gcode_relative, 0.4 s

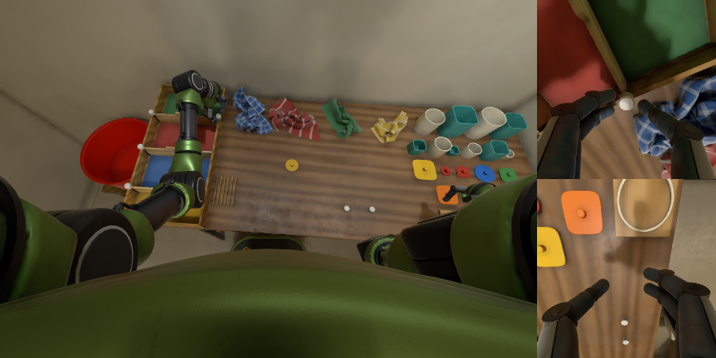R 259 -610 126, 0 0 -100, -100 -2 0, 45, tips 0 -32 146, 12 30 147, -12 30 147. L 674 213 82, 0 0 -100, 83 -56 0, 29, tips 0 23 146, 12 -22 146, -12 -23 146. Base. Head 0 69. Camera 89 -1 836, 36 0 -93, 0 -100 0

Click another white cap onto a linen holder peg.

T1 G91 G1 X0.0 Y0.0 Z0.0 A0.0 B0.0 C0.0 S45.1
T2 G91 G1 X0.0 Y0.0 Z0.0 A0.0 B0.0 C0.0 S21.7
T2 M100 (thumb) 0.0 -4.5 0.7
T2 M100 (index) 0.0 3.7 -0.5
T2 M100 (middle) 0.0 3.4 -0.4
